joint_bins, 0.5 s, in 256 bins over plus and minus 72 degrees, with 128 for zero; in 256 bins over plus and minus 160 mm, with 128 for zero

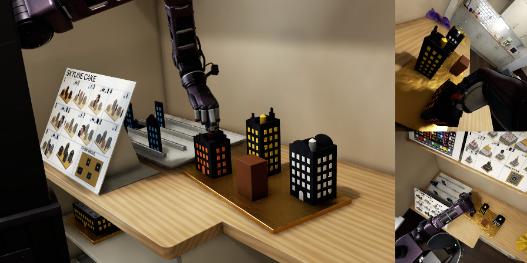R joints 43 120 -105 103 92 -66 167, -8 -550 134, 1 -2 -100, -100 8 -1, 11, tips 12 25 104, 20 48 107, 5 49 105, -9 34 54, -18 33 49. Torso joints 752. Base. Camera -983 -36 486, 85 -42 -31, -46 -88 -8

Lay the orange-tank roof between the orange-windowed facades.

128 128 128 128 128 128 128 0 128 128 128 128 128 128 128 128 128 128 128 128 128 128 128 120 128 128 128
